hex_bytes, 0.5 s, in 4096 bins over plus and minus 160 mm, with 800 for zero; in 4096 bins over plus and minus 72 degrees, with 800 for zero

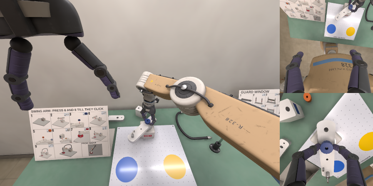R 49 525 433, -1 100 0, 67 0 -74, 29, tips 0 -22 145, 0 23 146. L -121 117 150, 0 100 0, 98 0 22, 126, tips 0 75 146, 0 -74 147. Base. Camera 662, 0 58 81, 100 0 0

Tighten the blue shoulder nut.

806807801802804E7BE35800800800800800800800800800800800800000800800800800800800800800800
